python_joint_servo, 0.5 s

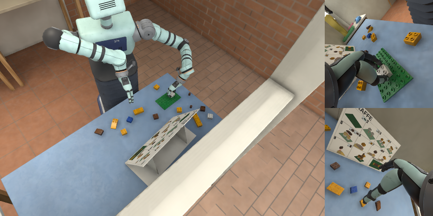R joints 142 41 -110 113 -116 71 -97, 484 3 246, 0 0 -100, 100 0 0, 81, tips 13 -10 103, 18 89 104, 3 89 105. L joints 13 61 -2 114 114 -88 -20, 414 307 38, 0 0 -100, -34 94 0, 25, tips 15 -19 104, 21 -56 105, 4 -56 105. Torso joints 180. Camera 1169 -124 1156, -50 24 -83, 36 93 6
right.servo_j([2.480, 0.720, -1.919, 1.974, -2.021, 1.244, -1.689])
right.gripper.move(0.081)
right.move_thumb(0.013, -0.010, 0.103)
right.move_index(0.018, 0.089, 0.104)
right.move_middle(0.003, 0.089, 0.105)
left.servo_j([0.225, 1.060, -0.028, 1.982, 1.989, -1.537, -0.355])
left.gripper.move(0.025)
left.move_thumb(0.015, -0.019, 0.104)
left.move_index(0.021, -0.056, 0.105)
left.move_middle(0.004, -0.056, 0.105)
torso.move(0.180)

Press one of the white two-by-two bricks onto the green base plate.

left.servo_j([0.231, 1.035, -0.031, 1.968, 1.974, -1.551, -0.359])
left.gripper.move(0.010)
left.move_thumb(0.020, -0.058, 0.086)
left.move_index(0.017, -0.030, 0.093)
left.move_middle(0.004, -0.043, 0.100)
